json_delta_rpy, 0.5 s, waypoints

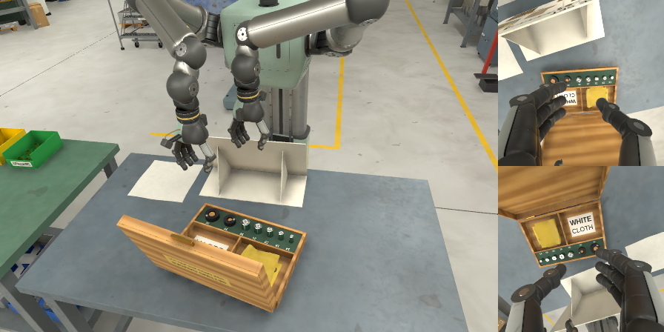R 571 -35 358, 0 0 -100, -20 -98 0, 44, tips 0 -32 145, 23 31 147, 0 30 147, -23 31 147. L 421 67 356, 0 0 -100, 20 98 0, 46, tips 0 33 145, 23 -31 146, 0 -31 146, -23 -31 146. Base. Camera 1201 422 919, -72 -34 -61, -38 92 -7

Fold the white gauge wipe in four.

{"right": {"position": {"x": 0.8, "y": 1.7, "z": -0.1}, "thumb": {"thumb_x": 0.0, "thumb_y": 0.6, "thumb_z": -0.1}, "index": {"index_x": 0.0, "index_y": 0.2, "index_z": 0.0}, "middle": {"middle_x": 0.0, "middle_y": 0.1, "middle_z": -0.1}, "ring": {"ring_x": 0.0, "ring_y": 0.2, "ring_z": 0.0}}, "left": {"position": {"x": 0.8, "y": 1.8, "z": -0.1}, "rotation": {"roll": -0.1, "pitch": 0.0, "yaw": 0.0}, "thumb": {"thumb_x": 0.0, "thumb_y": 0.2, "thumb_z": -0.1}, "index": {"index_x": 0.0, "index_y": -0.1, "index_z": -0.1}, "middle": {"middle_x": 0.0, "middle_y": -0.1, "middle_z": -0.1}, "ring": {"ring_x": 0.0, "ring_y": 0.4, "ring_z": -0.1}}, "base": {"forward": -27.4, "left": -32.5, "turn_left": 1.3}}
